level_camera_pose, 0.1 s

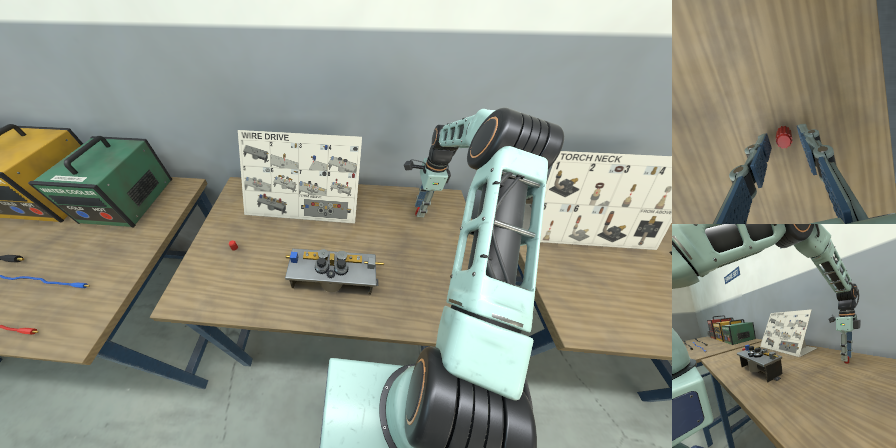R 312 650 632, 0 100 0, 8 0 100, 42. Base. Camera 692, 0 76 65, 100 0 0
R578663408500600500508500600042 B500500500

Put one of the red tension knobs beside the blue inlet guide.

hold
